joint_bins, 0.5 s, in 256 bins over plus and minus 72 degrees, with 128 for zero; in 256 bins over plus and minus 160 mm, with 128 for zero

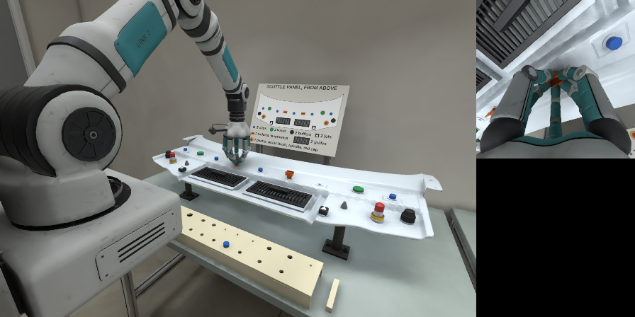R joints -10 42 85 -1 55 11, 659 99 188, -3 -3 -100, 100 -1 -3, 15, tips 0 -18 147, 17 -5 145, 9 11 146, -8 11 146, -16 -5 146. Torso joints 752. Base. Camera -66 -357 485, 80 50 -33, 53 -85 1

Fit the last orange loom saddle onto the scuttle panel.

128 130 128 128 126 128 1 128 128 128 128 128 128 128 128 128 128 128 128 128 128 128 128 128 128 128
